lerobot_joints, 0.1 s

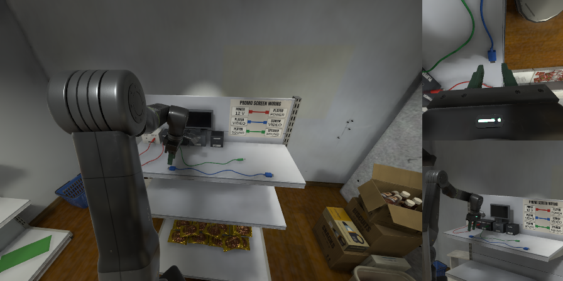R joints 38 28 77 16 72 -85, 450 -310 64, 19 18 -96, -68 73 0, 37. Torso joints 480. Base. Camera -102 -62 524, 63 -57 -53, -67 -74 0
{"j1.pos": 37.9, "j2.pos": 28.2, "j3.pos": 77.5, "j4.pos": 15.8, "j5.pos": 72.5, "j6.pos": -85.2, "grip.pos": 34, "t1.pos": 480.0, "forward.pos": 0.0, "left.pos": 0.0, "turn_left.pos": 0.0}

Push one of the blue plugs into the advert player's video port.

{"j1.pos": 37.9, "j2.pos": 28.3, "j3.pos": 77.6, "j4.pos": 15.8, "j5.pos": 72.3, "j6.pos": -85.2, "grip.pos": 34, "t1.pos": 480.0, "forward.pos": 0.1, "left.pos": -0.1, "turn_left.pos": 0.0}
